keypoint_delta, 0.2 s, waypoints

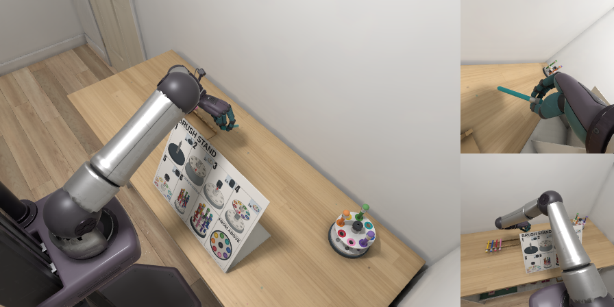R -17 857 797, 22 95 -23, 90 -28 -32, 10, tips 15 34 124, 24 60 125, 6 60 125, -10 43 56, -22 42 51. Base. Camera 1836, 0 79 62, 100 0 0

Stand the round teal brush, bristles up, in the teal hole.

R564486479516473434498476449t502517494i499492497m500491496r500500500l501499501 B500500500
